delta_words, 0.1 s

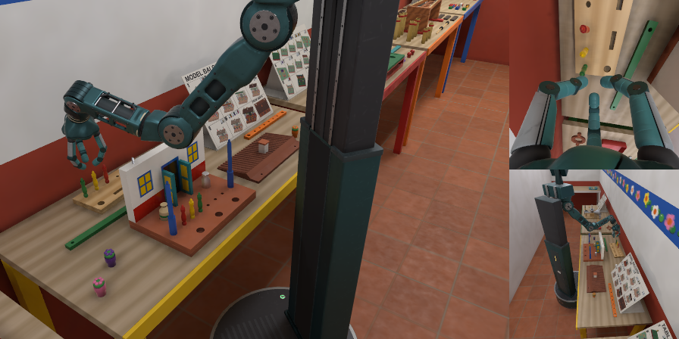R -488 624 1052, -4 100 4, 61 5 -79, 24, tips 0 -20 153, 18 10 152, -18 10 152. Base. Camera 774, 0 53 85, 100 0 0

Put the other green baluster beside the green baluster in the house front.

R left 24 down 23 away 4 tipnear 1 ccw 4 open 1t500500500i500500500m500500500
